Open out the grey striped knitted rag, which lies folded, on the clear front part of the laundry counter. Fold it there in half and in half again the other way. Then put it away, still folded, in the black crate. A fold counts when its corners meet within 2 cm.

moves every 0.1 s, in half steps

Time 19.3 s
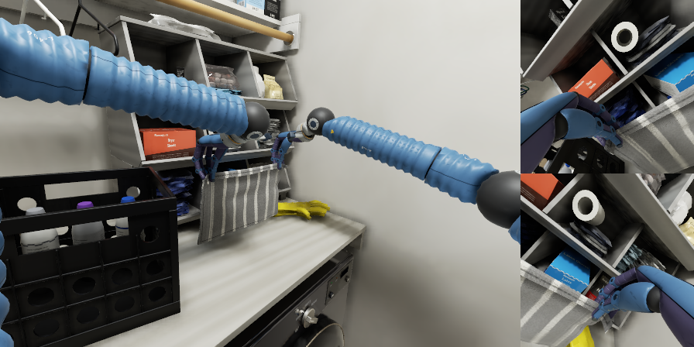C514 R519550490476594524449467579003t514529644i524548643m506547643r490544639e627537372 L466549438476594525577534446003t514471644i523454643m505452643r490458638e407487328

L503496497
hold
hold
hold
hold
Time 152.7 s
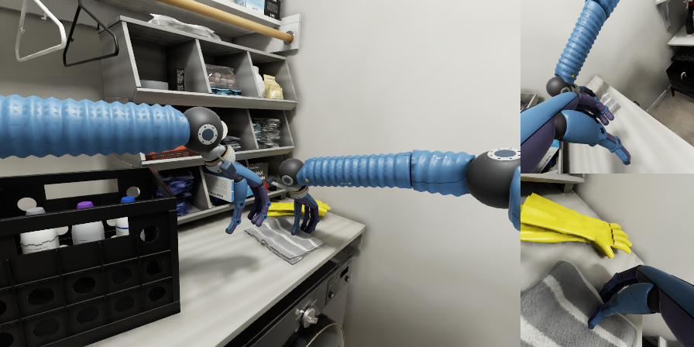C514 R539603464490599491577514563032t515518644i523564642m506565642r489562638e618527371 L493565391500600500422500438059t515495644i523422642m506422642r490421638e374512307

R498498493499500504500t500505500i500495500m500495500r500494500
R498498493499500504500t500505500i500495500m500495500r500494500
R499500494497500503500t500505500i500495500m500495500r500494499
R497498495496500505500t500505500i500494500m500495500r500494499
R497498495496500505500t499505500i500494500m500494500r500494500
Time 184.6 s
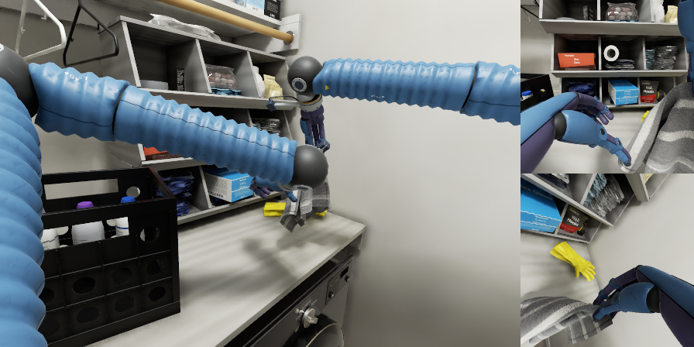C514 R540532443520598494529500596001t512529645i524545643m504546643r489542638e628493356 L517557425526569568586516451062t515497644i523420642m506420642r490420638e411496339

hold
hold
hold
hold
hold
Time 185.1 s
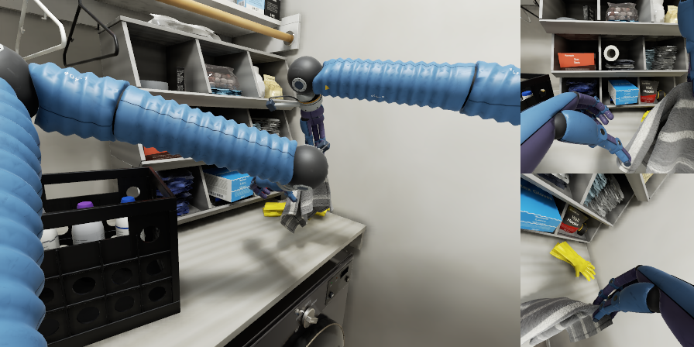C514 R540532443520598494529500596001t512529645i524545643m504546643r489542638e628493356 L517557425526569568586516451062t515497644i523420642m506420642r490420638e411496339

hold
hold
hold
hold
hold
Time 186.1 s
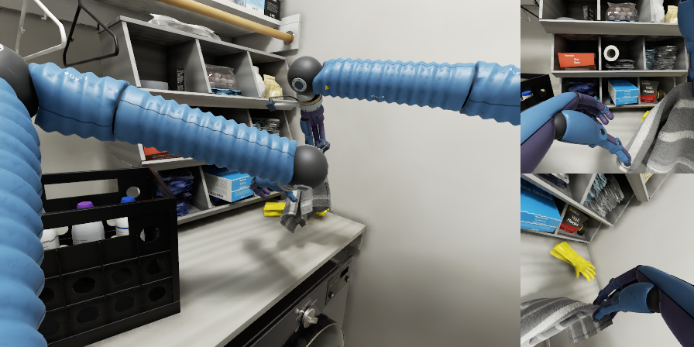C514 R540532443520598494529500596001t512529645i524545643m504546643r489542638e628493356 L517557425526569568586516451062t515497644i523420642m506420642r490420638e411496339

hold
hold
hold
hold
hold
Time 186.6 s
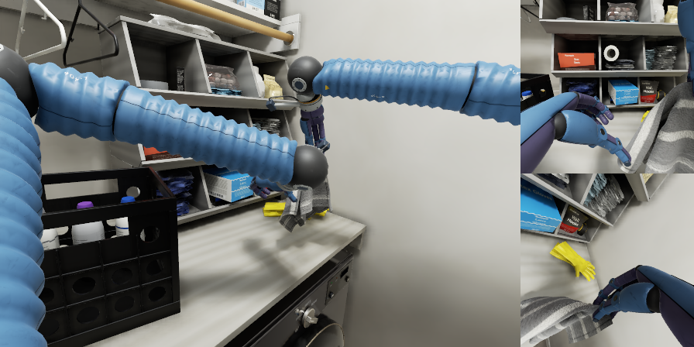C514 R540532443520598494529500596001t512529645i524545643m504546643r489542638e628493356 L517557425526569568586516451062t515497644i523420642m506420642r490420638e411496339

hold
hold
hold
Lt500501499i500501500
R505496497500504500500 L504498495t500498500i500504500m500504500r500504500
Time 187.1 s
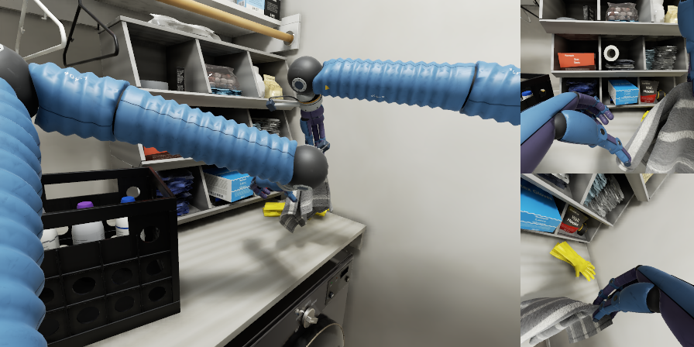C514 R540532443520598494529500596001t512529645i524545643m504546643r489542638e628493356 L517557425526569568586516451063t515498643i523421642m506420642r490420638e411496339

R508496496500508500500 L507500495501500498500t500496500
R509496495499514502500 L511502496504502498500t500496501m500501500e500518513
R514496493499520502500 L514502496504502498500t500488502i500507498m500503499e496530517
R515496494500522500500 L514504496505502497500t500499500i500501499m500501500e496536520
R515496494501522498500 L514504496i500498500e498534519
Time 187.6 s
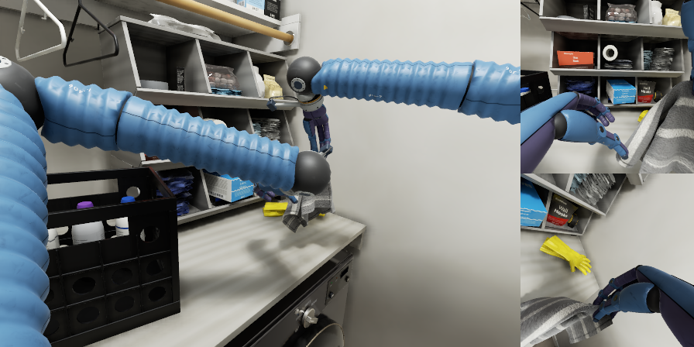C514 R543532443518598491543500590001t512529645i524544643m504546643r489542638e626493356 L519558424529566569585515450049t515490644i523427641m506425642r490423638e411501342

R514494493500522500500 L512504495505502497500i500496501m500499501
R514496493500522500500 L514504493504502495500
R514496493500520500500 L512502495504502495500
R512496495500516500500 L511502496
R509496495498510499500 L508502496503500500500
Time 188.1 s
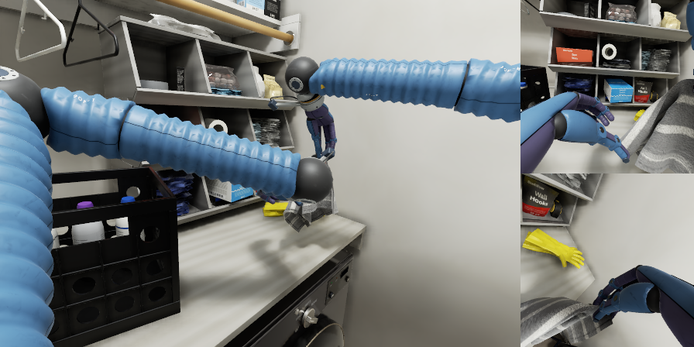C514 R545532441517598488558500581001t511529645i524544643m503546643r489542638e624492355 L522560424531563571585514449054t515493644i523424642m506424642r490423638e411504344

R507498495500506500500
hold
L503496497
hold
hold
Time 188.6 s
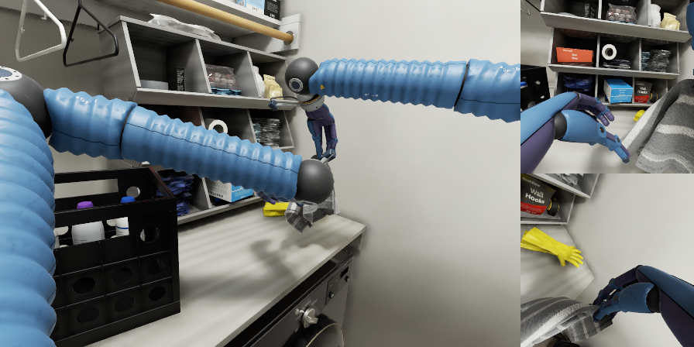C514 R546532441517598488560500580001t511529645i524544643m503546643r489542638e624492356 L522560424531563571585515450054t515493644i523424642m506424642r490423638e411504344

hold
hold
hold
hold
hold
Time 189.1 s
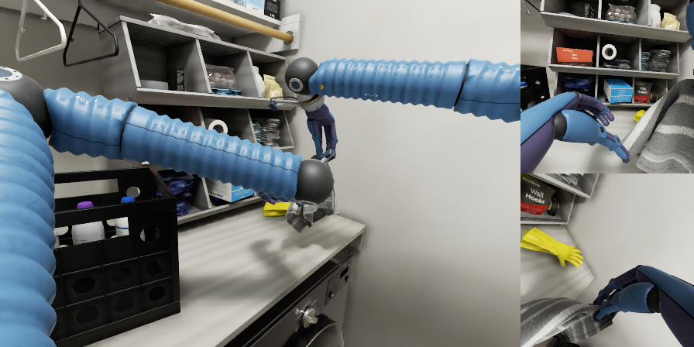C514 R546532441517598488560500580001t511529645i524544643m503546643r489542638e624492356 L522560424531563571585515450054t515493644i523424642m506424642r490423638e411504344

hold
hold
hold
hold
hold
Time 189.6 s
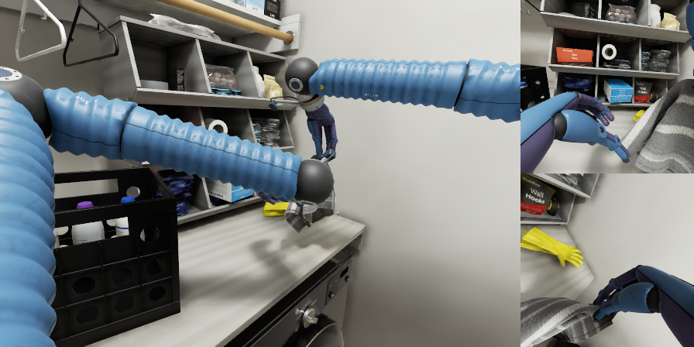C514 R546532441517598488560500580001t511529645i524544643m503546643r489542638e624492356 L522560424531563571585515450054t515493644i523424642m506424642r490423638e411504344

hold
hold
hold
hold
hold
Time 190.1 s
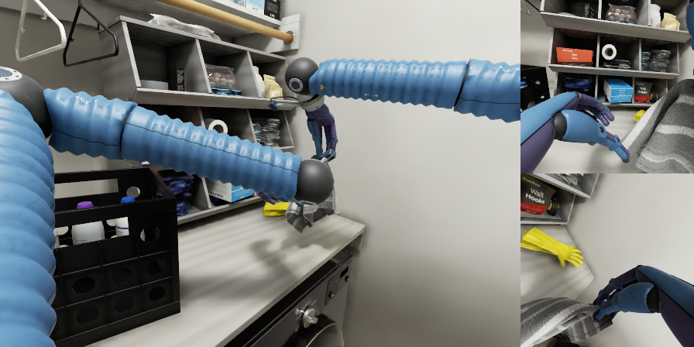C514 R546532441517598488560500580001t511529645i524544643m503546643r489542638e624492356 L522560424531563571585515450054t515493644i523424642m506424642r490423638e411504344

hold
hold
hold
hold
hold
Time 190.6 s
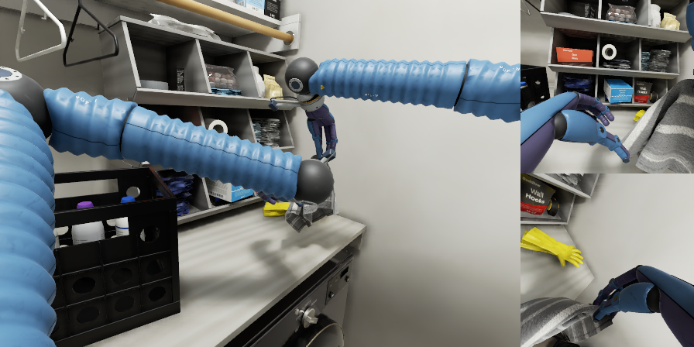C514 R546532441517598488560500580001t511529645i524544643m503546643r489542638e624492356 L522560424531563571585515450054t515493644i523424642m506424642r490423638e411504344

hold
hold
hold
hold
hold
hold
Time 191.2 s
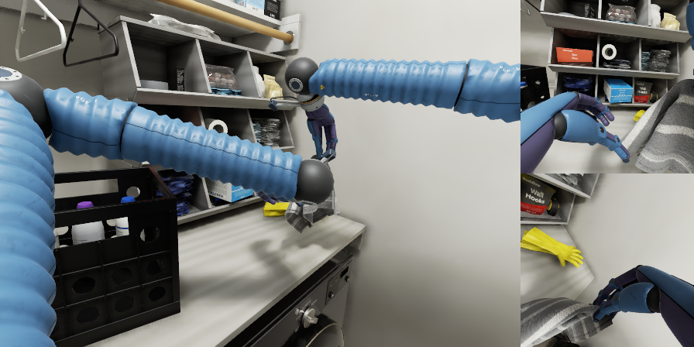C514 R546532441517598488560500580001t511529645i524544643m503546643r489542638e624492356 L522560424531563571585515450054t515493644i523424642m506424642r490423638e411504344

L508498496500494503500
L515500497499486507500
R504496498 L524502496499476514500e573478537
L525502497499470517500e589476539
L526504500499474517500e586484537
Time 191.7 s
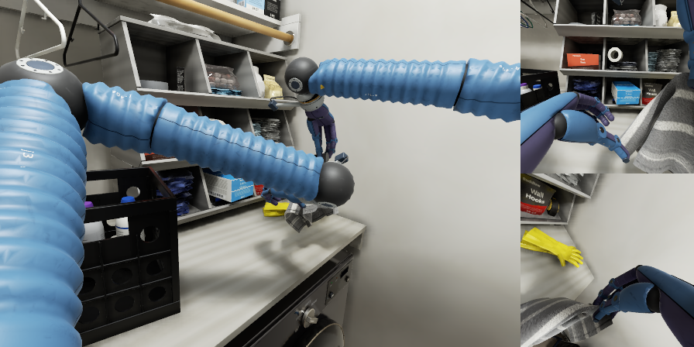C514 R546532441517598488560500580001t511529645i524544643m503546643r489542638e624492356 L524561424515565574590522463054t515493644i523424642m506424642r490423638e424500350

L522508502500478513500e567496532
L512510507499486507500e545504524
L504512514499492504500
R498496496 L499514517
L500512516
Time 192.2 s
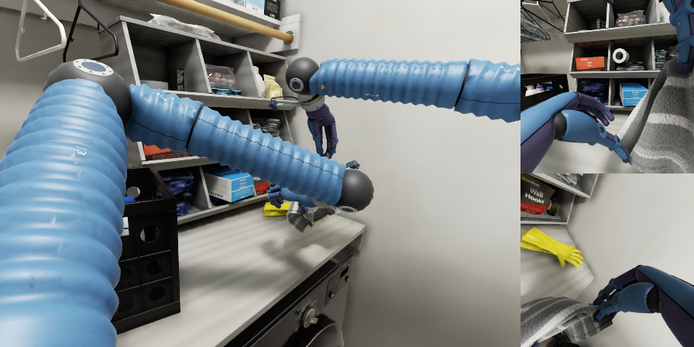C514 R546532441517598488560500580001t511529645i524544643m503546643r489542638e624492356 L526565427502566575592528473054t515493644i523424642m506424642r490423638e435500355

L502508507
L504500501
hold
hold
hold
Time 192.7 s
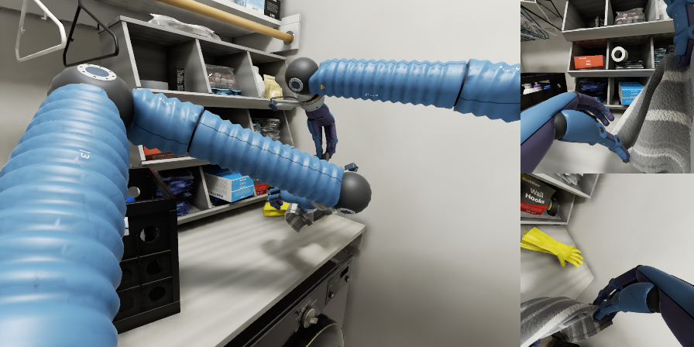C514 R546532441517598488560500580001t511529645i524544643m503546643r489542638e624492356 L527566429502566575592528473054t515493644i523424642m506424642r490423638e435501356

hold
hold
hold
hold
L500496497
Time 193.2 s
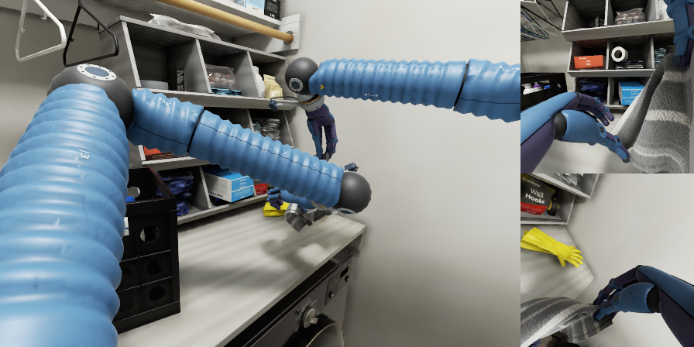C514 R546532441517598488560500580001t511529645i524544643m503546643r489542638e624492356 L527566429502566575592528473054t515493644i523424642m506424642r490423638e435501356

hold
hold
hold
hold
hold
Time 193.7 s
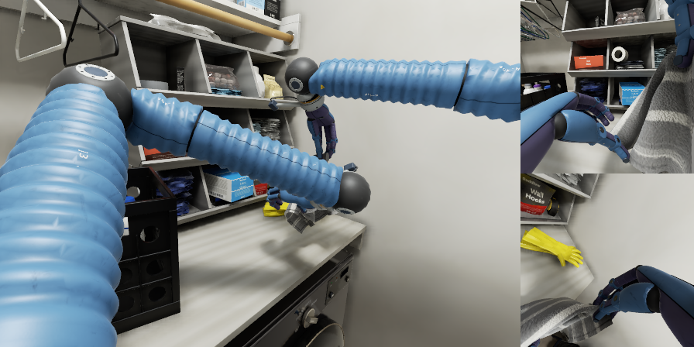C514 R546532441517598488560500580001t511529645i524544643m503546643r489542638e624492356 L526566429502566575592528473054t515493644i523424642m506424642r490423638e435501356

hold
hold
hold
hold
hold
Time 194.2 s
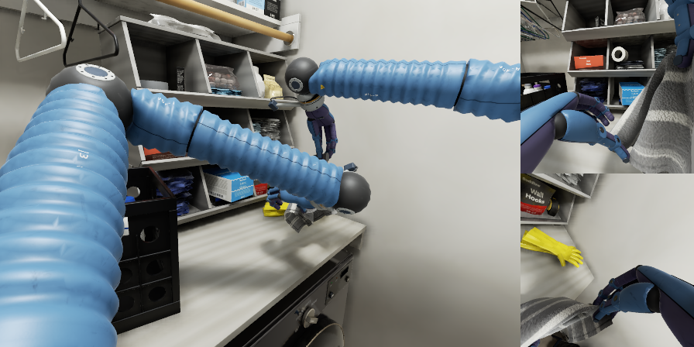C514 R546532441517598488560500580001t511529645i524544643m503546643r489542638e624492356 L526566429502566575592528473054t515493644i523424642m506424642r490423638e435501356

hold
hold
hold
hold
hold
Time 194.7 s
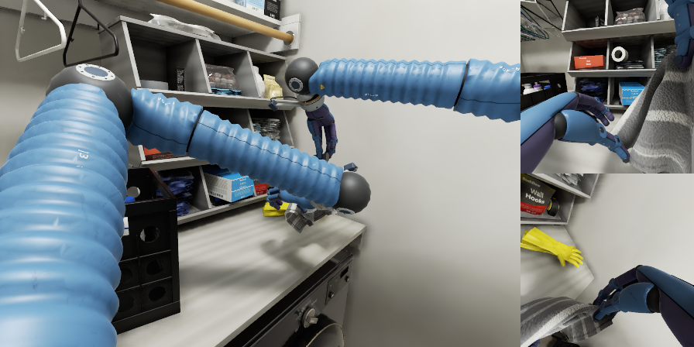C514 R546532441517598488560500580001t511529645i524544643m503546643r489542638e624492356 L526566429502566575592528473054t515493644i523424642m506424642r490423638e435501356

hold
hold
hold
hold
hold
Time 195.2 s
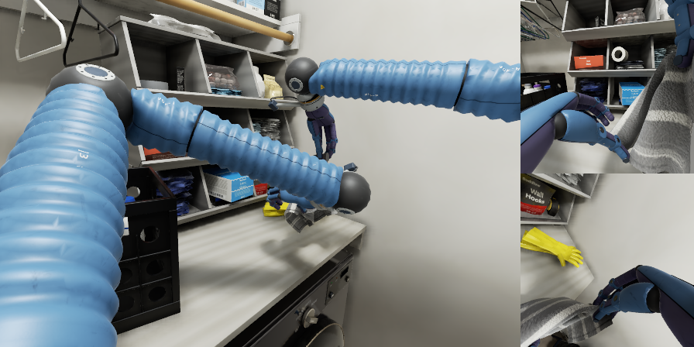C514 R546532441517598488560500580001t511529645i524544643m503546643r489542638e624492356 L526566429502566575592528473054t515493644i523424642m506424642r490423638e435501356

hold
hold
hold
hold
hold
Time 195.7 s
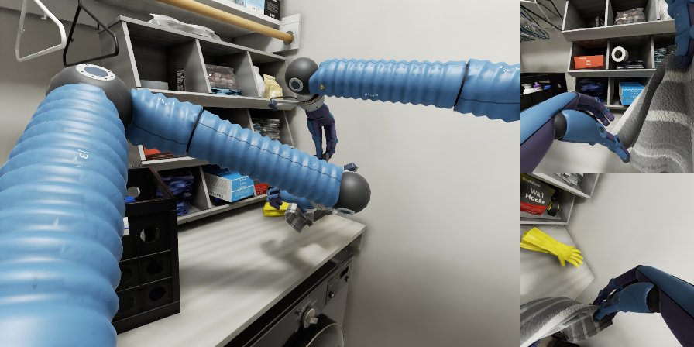C514 R546532441517598488560500580001t511529645i524544643m503546643r489542638e624492356 L526566429502566575592528473054t515493644i523424642m506424642r490423638e435501356

hold
hold
hold
hold
hold
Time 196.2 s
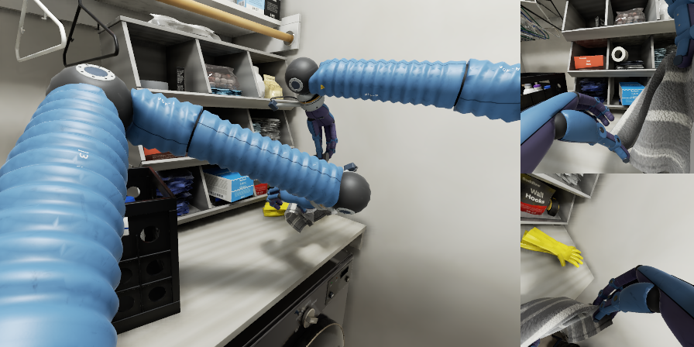C514 R546532441517598488560500580001t511529645i524544643m503546643r489542638e624492356 L526566429502566575592528473054t515493644i523424642m506424642r490423638e435501356

hold
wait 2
L503498500t500497500i500503500m500503499r500503500
Lt500495500i500505500m500506499r500505500
Lt500495500i500505500m500505500r500505500
Lt500495500i500505500m500504500r500505500
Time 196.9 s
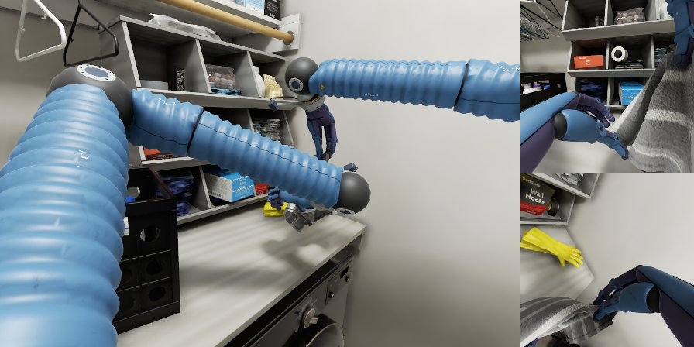C514 R546532441517598488560500580001t511529645i524544643m503546643r489542638e624492356 L526566429502566575592528473044t515487644i523429642m506429642r490428638e435501356

L503498497t500495500i500505500m500504500r500505500
Lt500495500i500505500m500505500r500505500
Lt500495500i500505500m500505500r500505500
Lt500495500i500505500m500505500r500505500
Lt499495500i500505500m500505500r500505500
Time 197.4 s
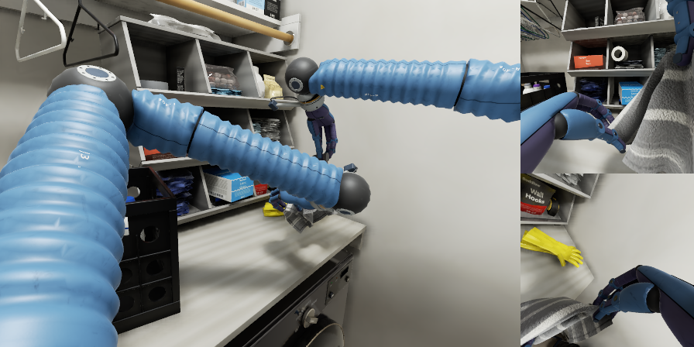C514 R546532441517598488560500580001t511529645i524544643m503546643r489542638e624492356 L526567429502566575592528473028t515479644i523436642m506436642r490436638e435501356

Lt499495500i500505500m500505500r500505500
Lt500495500i500505500m500505500r500505500
Lt500495500i500505500m500505500r500505500
Lt500496500i500505500m500505500r500505500
Lt500496499i500505500m500505500r500505500
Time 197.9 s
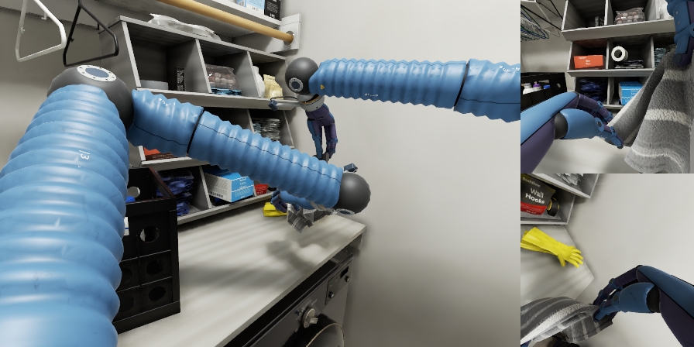C514 R546532441517598488560500580001t511529645i524544643m503546643r489542638e624492356 L526567429502566575592528473013t515472644i523444642m506444642r490444638e435501356

Lt500496499i500505500m500505500r500505500
Lt500496499i500505500m500505500r500505500
Lt500495500i500506500m500505500r500505500
Lt500499500i500506499m500506499r500505500
Li499507499m500507499r500505500
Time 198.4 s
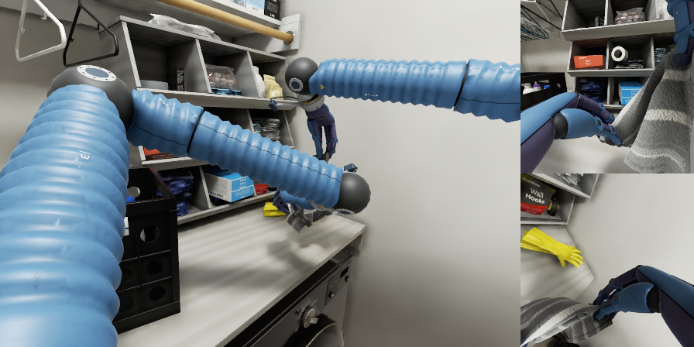C514 R546532441517598488560500580001t511529645i524544643m503546643r489542638e624492356 L526567429502566575592528473007t515471644i524450643m506449643r490452638e435501356

Lt500499500i499508499m500507499r500505500
Lt500499500m500507499r500505500
Lt500491500i498506497m500504498
Lt501474498i496512493m499507495
Lt503459494i495518489m499511493
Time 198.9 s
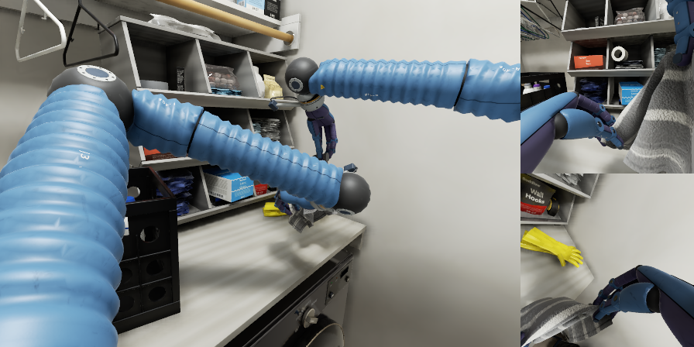C514 R546532441517598488560500580001t511529645i524544643m503546643r489542638e624492356 L526567429502566575592528473006t515473644i523454643m506452643r490458638e435501356

Lt503456492i495521488m499513493
hold
Li500522488
hold
Lm500513493
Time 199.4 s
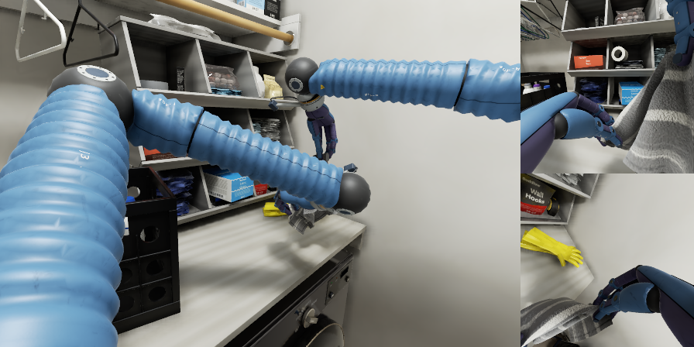C514 R546532441517598488560500580001t511529645i524544643m503546643r489542638e624492356 L526567429502566575592528473004t514471645i521453643m505451643r490458638e435501356

hold
hold
hold
hold
hold
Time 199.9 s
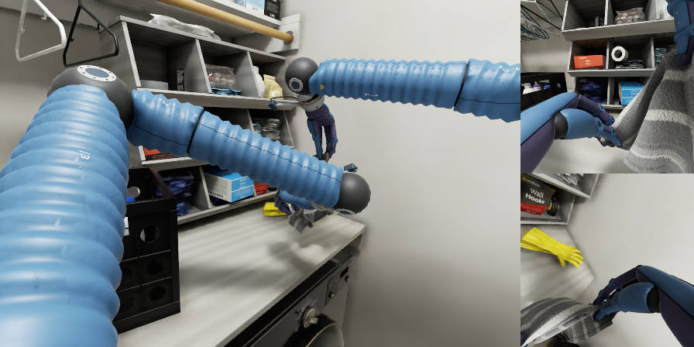C514 R546532441517598488560500580001t511529645i524544643m503546643r489542638e624492356 L526567429502566575592528473004t514471645i522453643m505451643r490458638e435501356

hold
hold
hold
hold
hold
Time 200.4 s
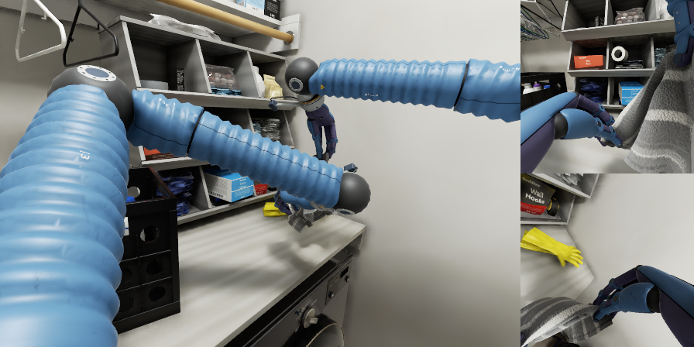C514 R546532441517598488560500580001t511529645i524544643m503546643r489542638e624492356 L526567429502566575592528473004t514471645i522453643m505451643r490458638e435501356

hold
hold
hold
hold
hold
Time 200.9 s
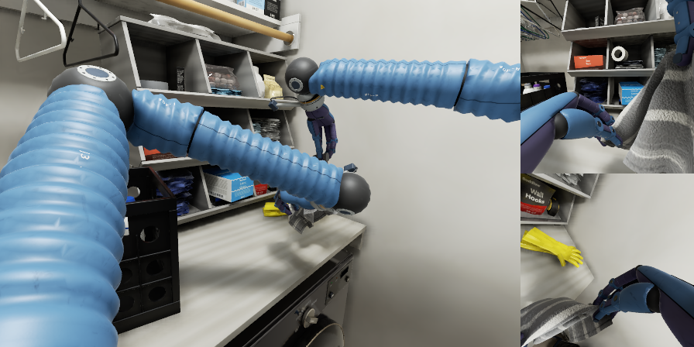C514 R546532441517598488560500580001t511529645i524544643m503546643r489542638e624492356 L526567429502566575592528473004t514471645i522453643m505451643r490458638e435501356

hold
hold
hold
hold
hold
hold
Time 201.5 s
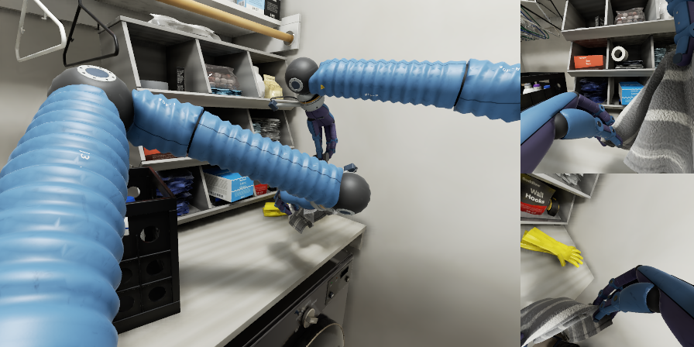C514 R546532441517598488560500580001t511529645i524544643m503546643r489542638e624492356 L526567429502566575592528473004t514471645i522453643m505451643r490458638e435501356

hold
hold
R507498501500492503500 L501492496496504502500
R513502503502484507500 L501486496490508502500
R519506508505474512500 L499480494483512504500
R522508511506464515500 L501476493478516505500e477486481
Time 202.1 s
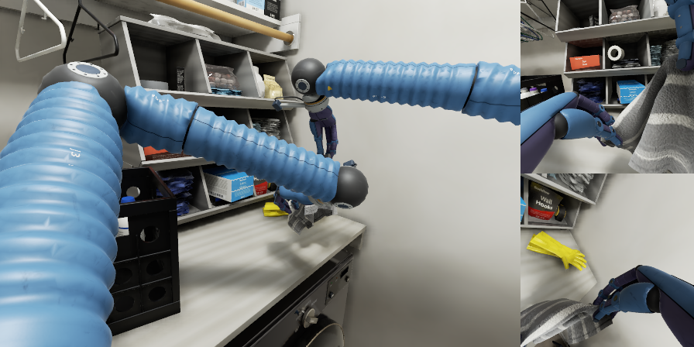C514 R547533442515598490553501585001t511529645i524544643m503546643r489542638e630494355 L526565428504570571591527468004t514471645i522453643m505451643r490458638e433500355

R527510512506460518500 L501474493476518504500
R527512512505458519500 L501472493476518504500
R525514513505458519500 L499474494476518507500
R524516515504458517500 L501474496475516508500
R524520515504458517500 L504474495474514510500t504458491e501486493
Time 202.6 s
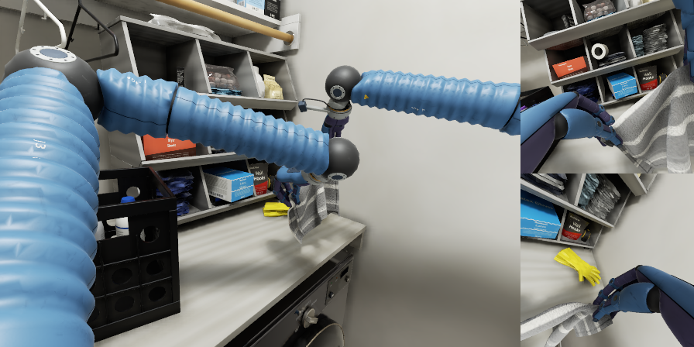C514 R553538447500600498514502599001t512529645i524545643m503546643r489542637e650504354 L526560426509585551582522448003t514471645i522453643m505451643r490458638e426497349

R525524513502456517500 L507474495474512512500
R525528513500456516500 L511474496475510515500
R527534514500456513500 L513474497474508520500
R525536513498456512500 L514474499474506522500t504458492
R523536513498456512500 L514474499477506522500
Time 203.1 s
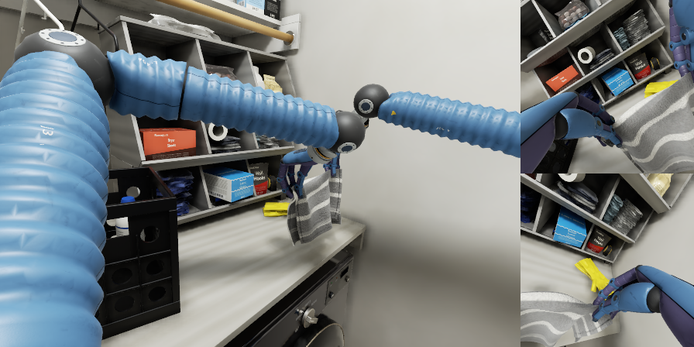C514 R558546452489599496474501597001t513529645i524545643m504546643r489542637e665519354 L528555425499596529574520436003t514470644i522453643m505451643r490458638e433491349

R520532511498462509500 L513478500479504519500
R515526507498468509500 L508482499483502517500e545486508
R509516505498478506500 L504486498487502513500
R504512501499486504500 L503488497491502508500
R498502499
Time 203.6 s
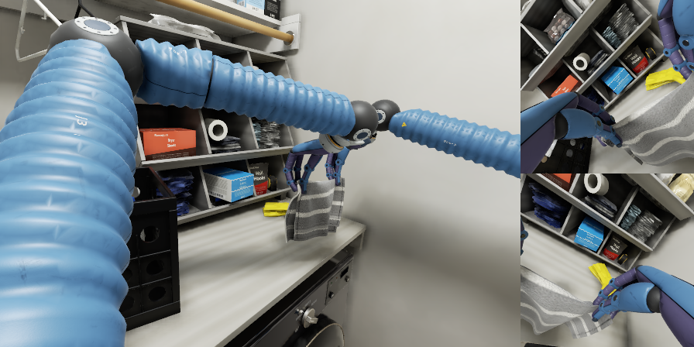C514 R562553454485598492451500587001t513529645i524545644m504546643r489542637e669531355 L530551425486598516570521432003t514470644i522453643m505451643r490458638e441487350

R498500499500498500500
hold
L498496496500500500500
L498496496
hold
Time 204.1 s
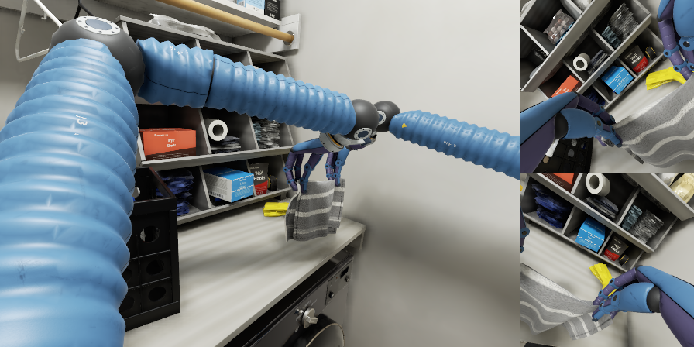C514 R562554454485598491450500587001t513529645i524545644m504546643r489542637e669531355 L530551425485598514570521431003t514470644i522453643m505451643r490458638e442487350

hold
hold
hold
hold
hold
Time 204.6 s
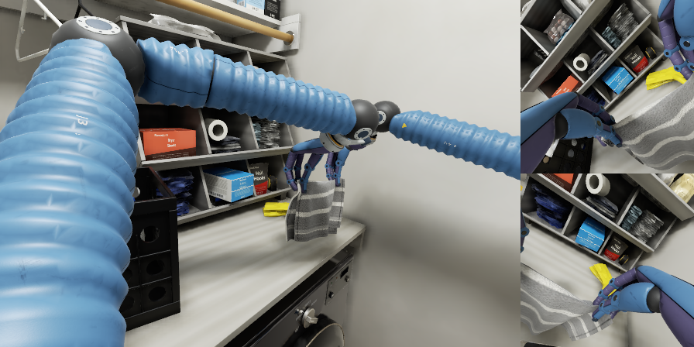C514 R562554454484598491450500587001t513529645i524545644m504546643r489542637e669531355 L530551425485598515570521431003t514470644i522453643m505451643r490458638e442487350

hold
hold
hold
hold
hold
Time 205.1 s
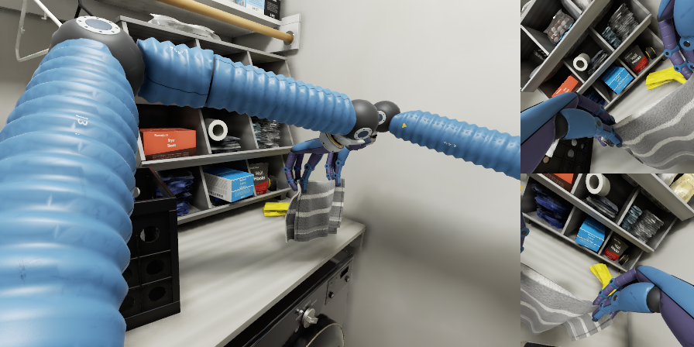C514 R562554454484598491450500587001t513529645i524545644m504546643r489542637e669531355 L530551425485598515570521431003t514470644i522453643m505451643r490458638e442487350

hold
hold
hold
hold
hold
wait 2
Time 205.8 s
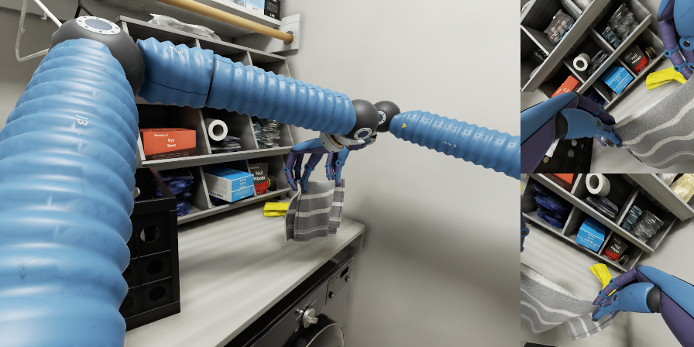C514 R562554454484598491450500587001t513529645i524545644m504546643r489542637e669531355 L530551425485598515570521431003t514470644i522453643m505451643r490458638e442487350

hold
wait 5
R498496496500498500500
R500494497500494500500 L497498497503502503500e510492498
R501494498500490500500 L495498496506502505500e515482491
R501492498500488500500e489504507 L495496493508502506500e517476488
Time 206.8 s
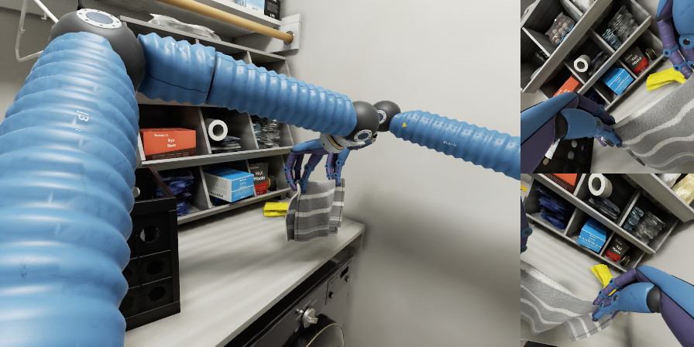C514 R562553454485598491447500585001t513529645i524545644m504546643r489542637e669532356 L530551425484597517569523431003t514470644i522453643m505451643r490458638e443484349

R501492498500486500500 L495496493508502506500e518480491
R503492500500488500500 L495494493506502505500e514486496
R502494501500492500500 Le510496500
L495498496502500501500
R498498499501498498500
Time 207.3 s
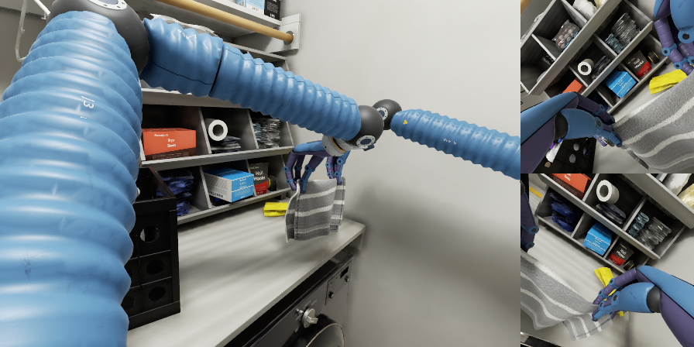C514 R563552454485598489440500580001t513529645i524545644m504546643r489542637e668532356 L530551424480596521567529432003t514470644i522453643m505451643r490458638e445480346

hold
hold
hold
L495496496
hold
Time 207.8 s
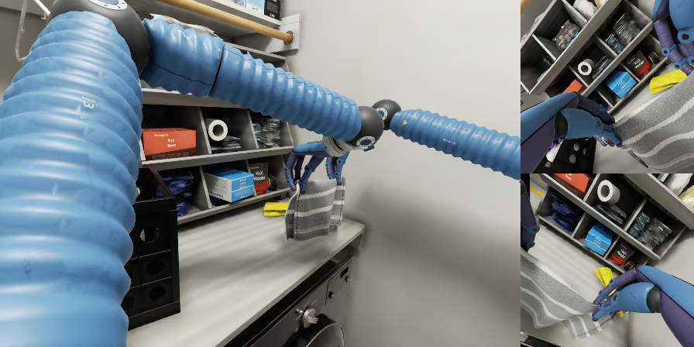C514 R563552454486598490439500579001t513529645i524545644m504546643r489542637e668532356 L530551424480596521567529432003t514470644i522453643m505451643r490458638e446480346

hold
hold
hold
hold
hold
